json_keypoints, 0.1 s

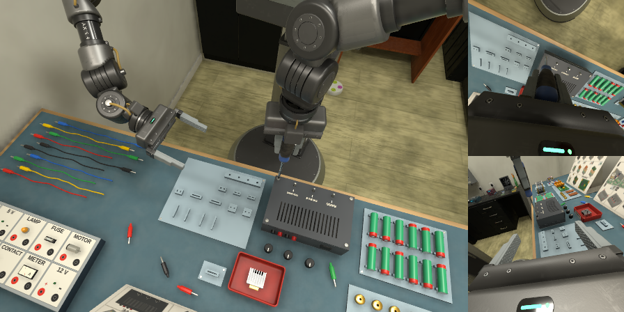R 512 -86 168, -11 96 -25, 99 12 0, 110. L 436 129 216, 1 0 -100, -38 92 0, 29. Base. Camera 777 200 719, -45 -28 -85, -50 86 -2
{"right": {"points": [525.9, -200.8, 198.1, 448.0, -93.0, 167.9, 576.8, -78.0, 167.4]}, "left": {"points": [434.6, 128.3, 336.0, 426.3, 151.6, 216.0, 445.0, 106.1, 215.9]}, "base": [0.0, 0.0, 0.000]}

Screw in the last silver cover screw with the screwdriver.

{"right": {"points": [526.0, -200.8, 197.8, 448.1, -93.0, 167.6, 576.9, -78.0, 167.1]}, "left": {"points": [435.1, 128.6, 339.3, 432.2, 138.1, 219.3, 438.7, 119.1, 219.3]}}
